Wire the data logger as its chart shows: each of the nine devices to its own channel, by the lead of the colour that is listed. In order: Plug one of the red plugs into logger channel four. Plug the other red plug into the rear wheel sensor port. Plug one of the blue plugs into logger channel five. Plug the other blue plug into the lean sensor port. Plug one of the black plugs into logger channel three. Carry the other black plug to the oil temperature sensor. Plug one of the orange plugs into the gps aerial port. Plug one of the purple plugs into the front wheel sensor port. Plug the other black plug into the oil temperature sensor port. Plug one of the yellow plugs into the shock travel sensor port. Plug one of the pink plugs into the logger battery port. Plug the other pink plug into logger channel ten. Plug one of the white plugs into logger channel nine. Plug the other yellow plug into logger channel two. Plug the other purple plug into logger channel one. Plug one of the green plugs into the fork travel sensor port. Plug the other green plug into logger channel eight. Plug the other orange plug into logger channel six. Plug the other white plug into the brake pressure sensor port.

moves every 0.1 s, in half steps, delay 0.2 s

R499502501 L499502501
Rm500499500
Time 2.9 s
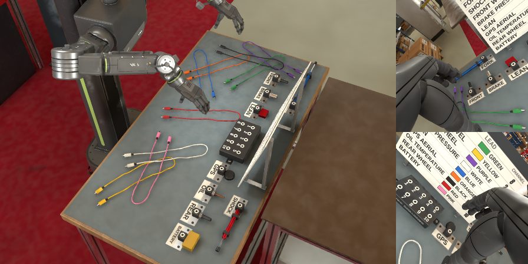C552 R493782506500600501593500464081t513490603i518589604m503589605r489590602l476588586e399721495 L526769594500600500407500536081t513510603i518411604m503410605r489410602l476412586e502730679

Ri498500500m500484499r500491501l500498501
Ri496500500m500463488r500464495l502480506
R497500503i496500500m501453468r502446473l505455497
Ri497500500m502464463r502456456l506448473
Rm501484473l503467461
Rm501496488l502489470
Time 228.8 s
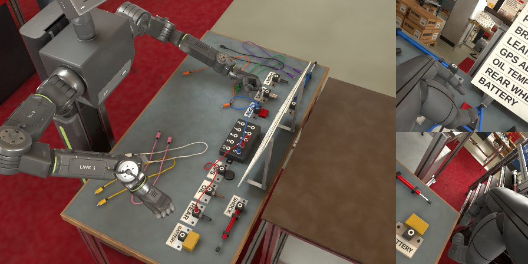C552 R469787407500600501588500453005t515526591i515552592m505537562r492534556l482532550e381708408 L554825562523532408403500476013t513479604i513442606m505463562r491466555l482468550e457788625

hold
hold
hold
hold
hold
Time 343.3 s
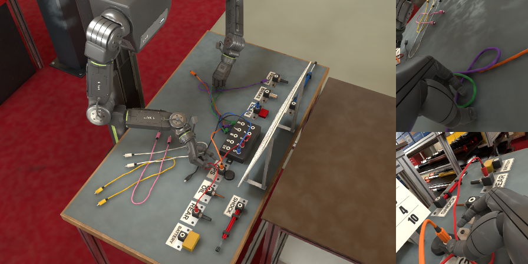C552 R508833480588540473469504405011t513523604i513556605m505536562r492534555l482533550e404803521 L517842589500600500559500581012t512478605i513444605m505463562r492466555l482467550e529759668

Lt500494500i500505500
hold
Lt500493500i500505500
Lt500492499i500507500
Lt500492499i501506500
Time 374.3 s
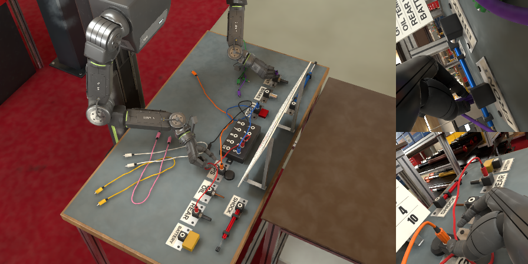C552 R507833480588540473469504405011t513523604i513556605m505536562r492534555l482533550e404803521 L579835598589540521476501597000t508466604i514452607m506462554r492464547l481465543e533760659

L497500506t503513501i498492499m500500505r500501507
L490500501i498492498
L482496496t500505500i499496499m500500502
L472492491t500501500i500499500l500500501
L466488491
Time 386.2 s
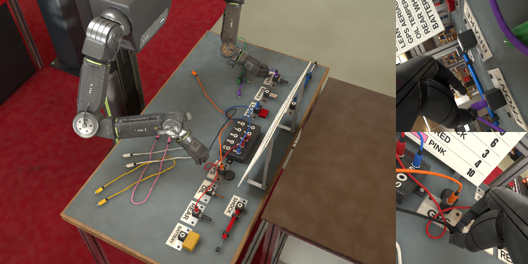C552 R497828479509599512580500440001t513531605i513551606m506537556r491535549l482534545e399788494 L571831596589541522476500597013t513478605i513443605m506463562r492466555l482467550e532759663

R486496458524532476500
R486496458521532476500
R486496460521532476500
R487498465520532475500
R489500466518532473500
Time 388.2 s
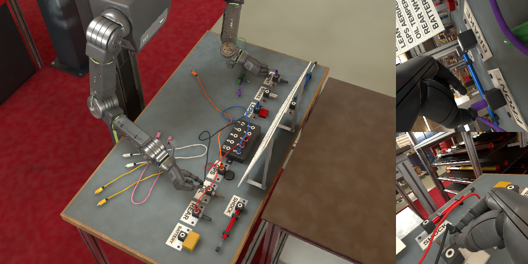C552 R496828453591542494494500400001t513531605i513551606m506537556r491535549l482534545e408806534 L571831596589541522476500597013t513478605i513443605m506463562r492466555l482467550e532759663

R534516517497518486500
R527512518e541500527
R514508511500504497500
hold
hold
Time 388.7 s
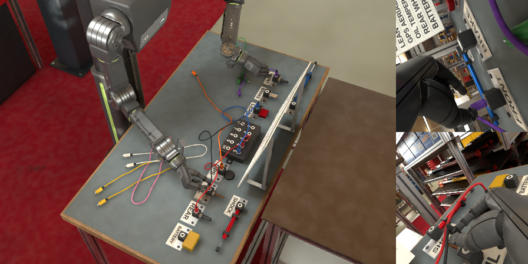C552 R503830455593532482481500402000t513531605i513551606m506537556r491535549l482534545e420806543 L571831597589541522476500597013t513478605i513443605m506463562r492466555l482467550e532759663

R500502500
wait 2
R499504499
R497508500
R497510500
R499510501
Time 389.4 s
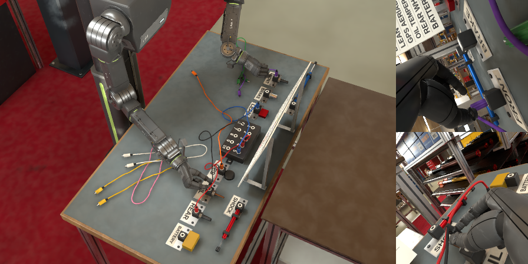C552 R503831455593532482481500402000t513531605i513551606m506537556r491535549l482534545e420806543 L571831597589541522476500597013t513478605i513443605m506463562r492466555l482467550e532759663

R500510500t500509497
R500508500
R497508500e493500493
hold
hold
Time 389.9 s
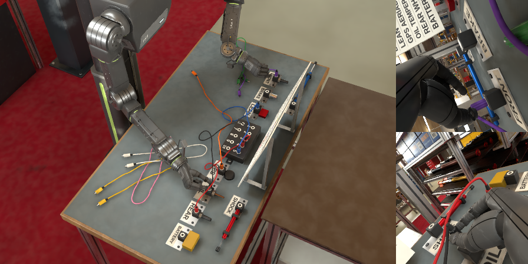C552 R504832455593532482481500402000t513531605i513551606m506537556r491535549l482534545e420806542 L571831597589541522476500597013t513478605i513443605m506463562r492466555l482467550e532759663

R494504500
R494504500
R493506499
Re490502493
Ri502490497
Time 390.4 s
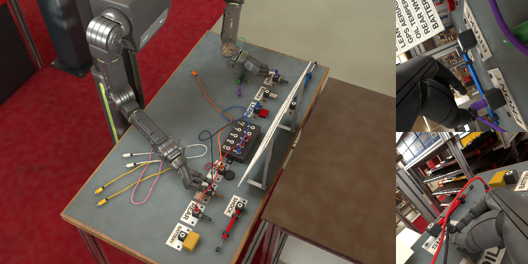C552 R503832455593532482481500402000t513531605i513551606m506537556r491535549l482534545e419806542 L571831597589541522476500597013t513478605i513443605m506463562r492466555l482467550e532759662

R497506500
hold
hold
R496506501t500510497i501489497
R494506503t500515494i502484494m500500499l500500499
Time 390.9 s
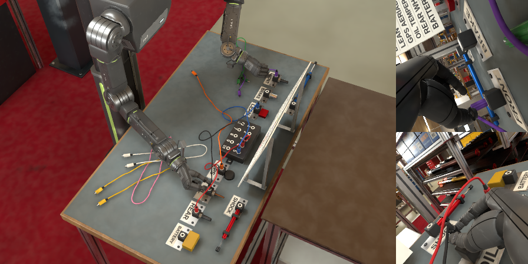C552 R503833455593532482481500402000t514531605i514551606m505537556r491535549l482534545e418807541 L571831597589541522476500597013t513478605i513443605m506463562r492466555l482467550e532760663

R493510504t501518493i503481493m500501498r500501499l500501499
R494514503r500501498l500501498
R497516503m500501498
R499516501i499482492e496500493
R497516500
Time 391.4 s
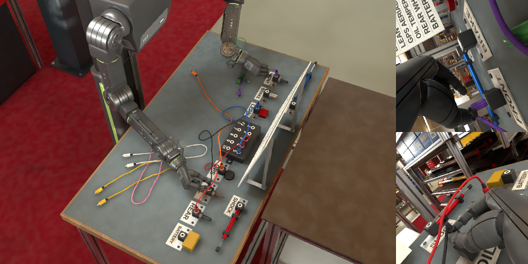C552 R502834456593532482481500402000t515531605i518550606m505538554r491536548l482535544e417807541 L571831597589541522476500597013t513478605i513443605m506463562r492466555l482467550e532760663

R496516499
R497516497
R499514499
hold
hold
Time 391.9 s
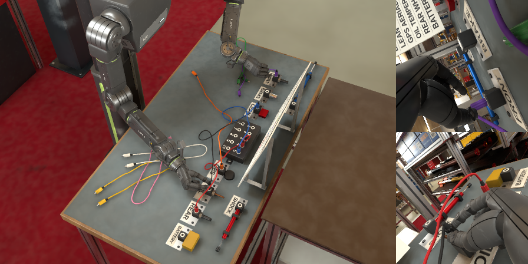C552 R502835456593531482481500402000t516531605i521549606m506538553r491536548l482535543e417807541 L571831597589541522476501597013t513478605i513443605m506463562r492466555l482467550e532760662

R499510496t498515494i495486494r500500499
R499506496t498513495i494488495
R500502494t498511496i495489496
R499502496t498509497i499489496
Rt498508498i501490497r500500501
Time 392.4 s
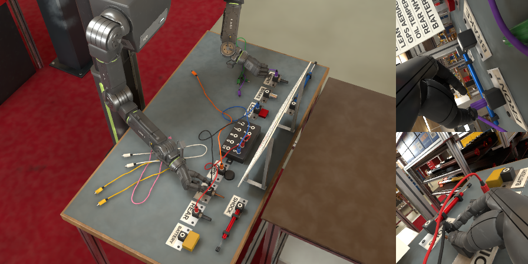C552 R502835456593531482481500402000t516532605i516550606m506538553r491536547l482535543e417807540 L571831597589541522476501597013t513478605i513443605m506463562r492466555l482467550e532760662

Rm500499501l501500501
R497504500t497508498i502491498m500499502r500500502
Rl500499502
Rt496507497m500500502
Rt497509497i501490497r500499501
R500506500t498514495i502485494
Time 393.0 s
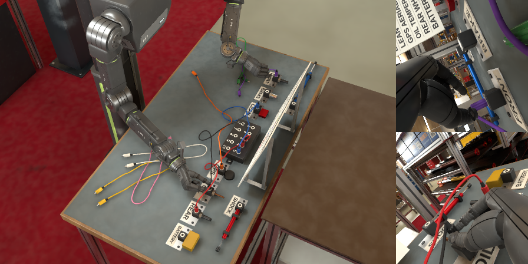C552 R502834455593532482481500402000t514531605i514550606m506537555r491536549l482534545e416807540 L571831597589541522476500597013t513478605i513443605m506463562r492466555l482467550e532760663

R499510501t499517493i502482492m500500499r500500499l501501499
R499514501m500500498
R499516501r500501498l500501498
R499520501m500501498
R500520500
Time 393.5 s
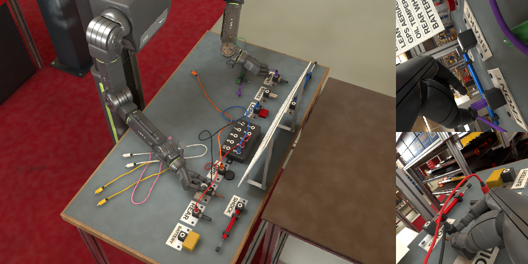C552 R502834455593531482481500402000t513531605i513549606m506537554r492535549l482535544e417807540 L571831597589541522476501597013t513478605i513443605m506463562r492466555l482467550e532760663

hold
R500514500t497517493
hold
hold
hold
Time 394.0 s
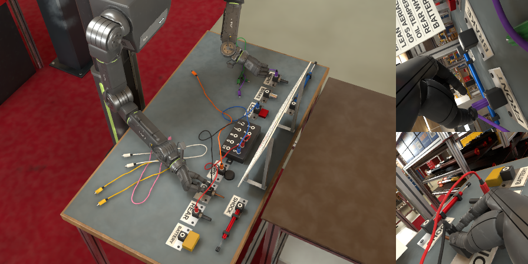C552 R502836455593531482481500402000t514532605i513549605m506538553r492536547l481535543e417807540 L571831597589541522476501597013t513478605i513443605m506463562r492466555l482467550e532760662

R499506501t497513495i502486495
R500502503t499504499i501495499
Rt501499500i500501500
R499502501t501498500i500501500
R490502501t501498500i500501499
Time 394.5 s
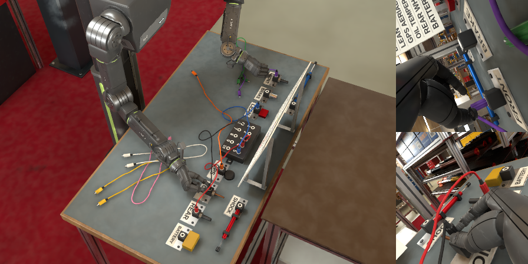C552 R502836455593532482481500402000t513532605i513550606m506538553r492536547l481535543e417807540 L571831597589541522476500597013t513478605i513443605m506463562r492466555l482467550e532760662

R482498501t500497500i500501499
R470490504t500493500i500505499m500500501r500499501l500500501
R463480506t499492500m500501503r500499504l500500502e453496499
R462476507i499504500m500499504r500499503l501498504
R466474506m500500505l500499502
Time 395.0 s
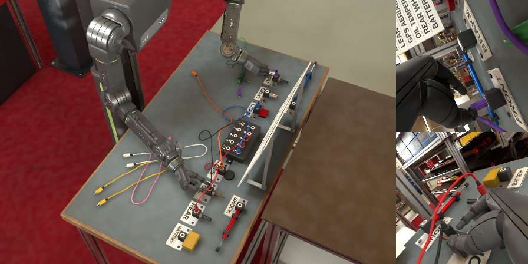C552 R499835456593532482481500402007t513526605i513554605m506538553r492535548l481535544e412806541 L571831597589541522476500597013t513478605i513443605m506463562r492466555l482467550e532760663

R479482504t500499500m500499504r500498503l501499504
Rm500501503l500499503
Rm500500502r500499503
hold
Rl500500501
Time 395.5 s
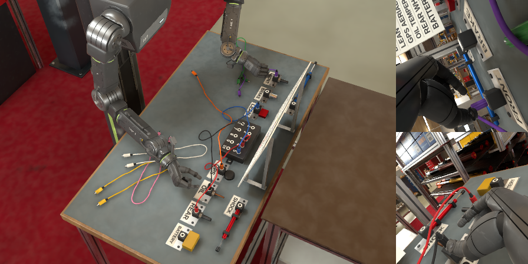C552 R494830457593532482481500402013t513522605i512557605m506538560r492533553l482533549e406806541 L571831597589541522476500597013t513478605i513443605m506463562r492466555l482467550e532760663

Rm499500501r500501501
hold
Rr500501501e504500504
Rm500500501r500500501e514500511
Re521502518
R497502500m500499501e525502523
Re530502524
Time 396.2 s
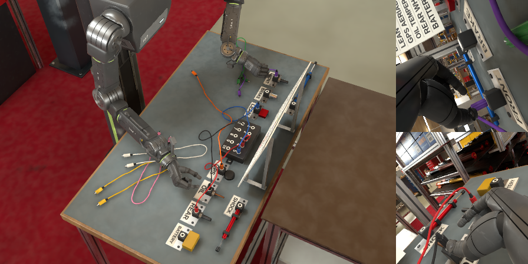C552 R494830457593532482481500402013t513522605i512557605m505537561r492534555l482533550e408806543 L571831596589541522476500597013t513478605i513443605m506463562r492466555l482467550e532759663

Re534502526
Re537500526
R496500501e531500526 L497498500
R492494503500498500500 L493492501
R483488506500496503500 L486482500
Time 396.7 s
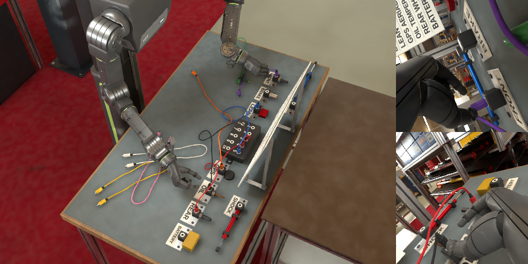C552 R493830457593532482481500402013t513522605i512557605m505537562r492534556l482533550e414806548 L571831597589541522476500597013t513478605i513443605m506463562r492466555l482467550e532759663

R473482507501490504500e455496491 L477468497499500504500
R465476510501482507500 L466456491499500510500
R463474511500472511500e395486443 L455442480496500518500
R465476513500464514500 L445436467493500527500
R469480511500460517500 L442440459491500537500
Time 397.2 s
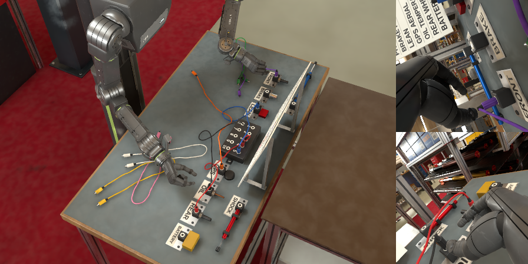C552 R489826459593535489488500401012t513522605i512557605m505537562r492534556l482533550e408805547 L567825596587545521476500597013t513478605i513443605m506463562r492466555l482467550e532757665

R470484510500458517500 L442450453489500542500
R473486510499458518500 L441460452489500545500
R477488511499456518500 L441468452489500545500e516472487
R479488510496456518500 L441476452489502545500
R480490508494456517500 L442480450489502545500
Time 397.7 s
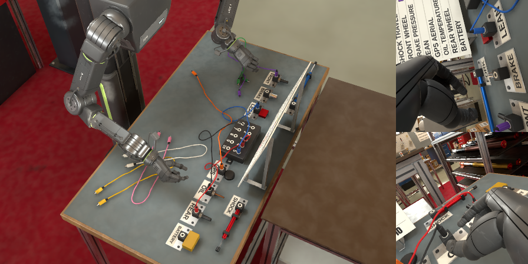C552 R482822462586548518521500402012t513522605i512557605m505537562r492534556l482533550e381795523 L553813585568571517476500597013t513478605i513443605m506463562r492466555l482467550e534750667

R480492508494456517500 L441484449489502545500
R480492508493458516500 L439486448490502547500
R482496507491460520500e487382385 L436492448490504547500e517486469
R484498507490460518500e500454455 L431496448489506545500
R487496510490458516500 L421504446489508545500
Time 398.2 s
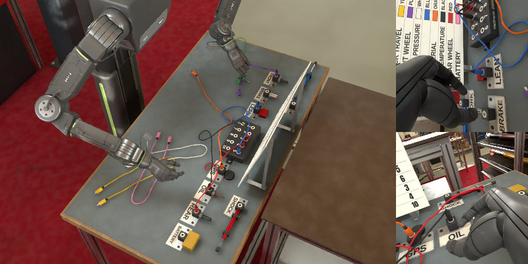C552 R477821465569560540550500414012t513522605i512557605m505537562r492534556l482533550e371770495 L539810574540591510477499597013t513478605i513443605m506463562r492466555l482467550e537747661

R487492513489456511500 L415508443490508544500
R487492513487456513500 L414512442491508540500
R487496510486456511500 L412514440494510534500
R487496510486456511500 L411516439494510528500e510526431
R487496510484458510500 L408520439496510521500
